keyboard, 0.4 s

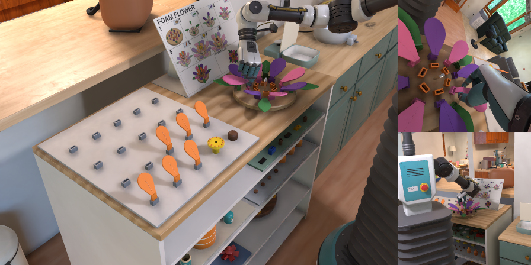R 159 702 1263, -20 98 -4, 24 1 -97, 4, tips 16 33 124, 16 60 125, 7 45 63, -10 43 56, -22 42 51. Base. Camera 774, -1 59 81, 100 2 0

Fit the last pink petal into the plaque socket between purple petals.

> f4 w1 k1 q4 j2 x4 thumb -1 0 0
